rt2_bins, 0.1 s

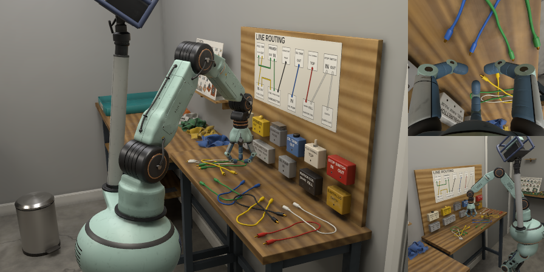R 424 250 88, 0 0 -100, -57 82 0, 32, tips 0 -24 133, 21 12 133, -21 12 133. Base. Camera -278 -1259 714, 33 90 -29, 94 -35 -2

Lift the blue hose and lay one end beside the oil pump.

0 128 126 123 128 128 130 197 128 128 128 128 128 128 128 128 128 128 128 128
